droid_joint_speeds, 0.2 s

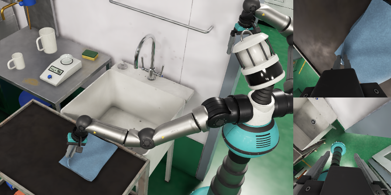R joints 123 26 -77 90 -58 115 -106, 334 -61 1287, 0 0 -100, 0 -100 0, 80. L joints 6 58 52 49 19 -80 -62, 176 769 919, 6 38 -92, 3 -92 -38, 9. Torso joints 292. Camera -708 677 2072, 70 -21 -68, -24 -97 4

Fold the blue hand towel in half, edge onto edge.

[0.00, 0.00, 0.00, 0.00, 0.00, 0.00, 0.00, 0.00, -0.02, -0.01, -0.16, -0.07, -0.02, 0.25, -0.23, 0.94, 0.000]
